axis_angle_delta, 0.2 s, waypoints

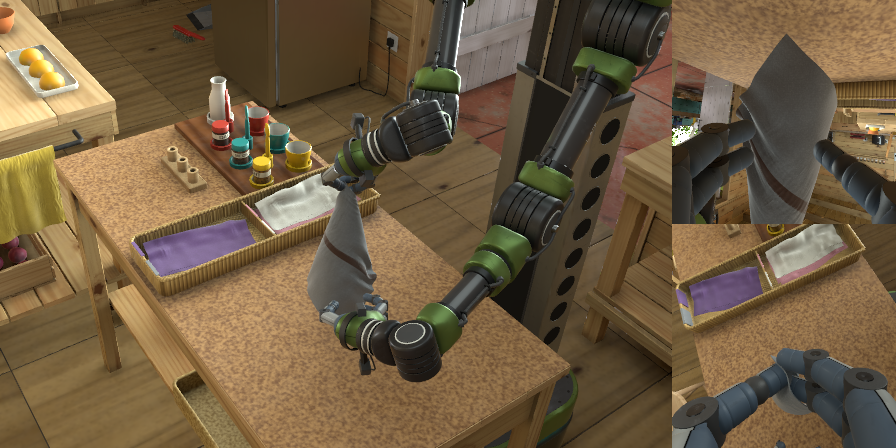R 562 54 351, -8 -55 -83, -95 30 -10, 0, tips 0 -4 142, 12 3 144, -12 4 145. L 612 166 166, -43 -80 -41, 88 -47 0, 44, tips 0 31 146, 12 -30 147, -12 -30 147. Base. Camera 1273 999 1183, -47 -63 -61, -82 57 3

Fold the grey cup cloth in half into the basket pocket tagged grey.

right position: 0.0 0.0 0.0; thumb: 0.0 1.2 -0.7; index: 0.0 -1.0 -0.5; middle: 0.0 -1.2 -0.6
left gripper: 4.4; thumb: 0.0 0.0 0.0; index: 0.0 0.0 0.0; middle: 0.0 0.0 0.0
base: 0.0 0.0 0.0
